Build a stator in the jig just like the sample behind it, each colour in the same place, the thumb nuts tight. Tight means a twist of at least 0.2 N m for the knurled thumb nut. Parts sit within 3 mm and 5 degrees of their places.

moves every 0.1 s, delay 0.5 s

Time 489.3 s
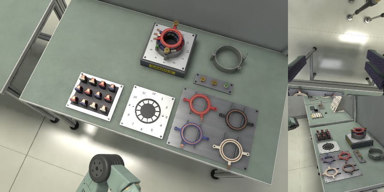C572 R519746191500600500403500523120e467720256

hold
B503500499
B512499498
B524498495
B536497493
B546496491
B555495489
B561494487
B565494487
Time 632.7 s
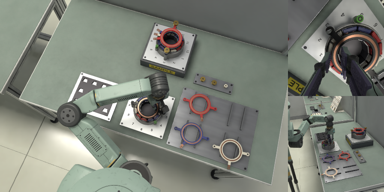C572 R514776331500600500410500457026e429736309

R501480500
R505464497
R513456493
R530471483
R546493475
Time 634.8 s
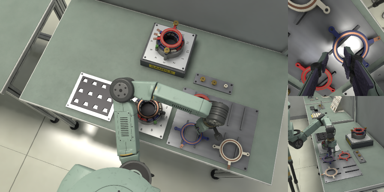C572 R566779302500600500410500457034e481725329

R500519500
R500518500
R500516500
R500513500
hold
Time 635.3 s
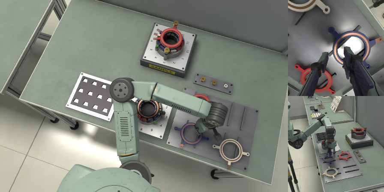C572 R566780302500600500410500457034e480726330

R500502500
hold
R500500500500500500476
hold
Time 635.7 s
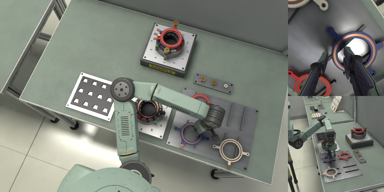C572 R566788302500600500410500457034e480729331

hold
hold
hold
hold
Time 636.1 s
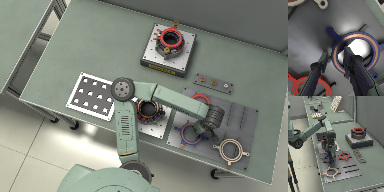C572 R566790302500600500410500457034e480730331

hold
hold
hold
hold
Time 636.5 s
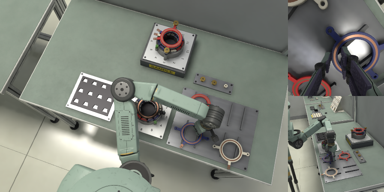C572 R566790302500600500410500457022e481730331

R500492500
R500482500
R500467500
R499454501
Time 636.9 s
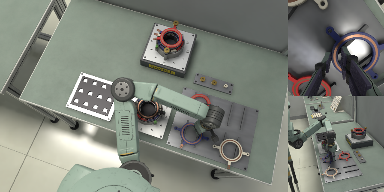C572 R566790302500600500410500457021e481730331

R491446505
R481445511
R464460520
R449480528
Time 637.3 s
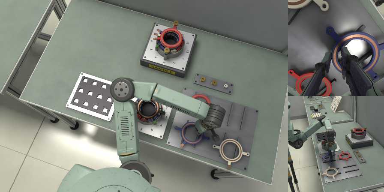C572 R566785302501600500410500457021e480728331

R440495533
R439501534
R440503533e443510476
R440504533e444503468
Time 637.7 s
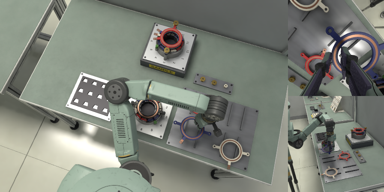C572 R561763305501600500410501457021e476721327

R445503529e452495464
R455505524e464500472
R470508517
R483510510
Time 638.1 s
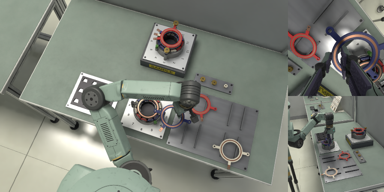C572 R538761318501600500410501457021e454728323

R493507504
hold
hold
hold
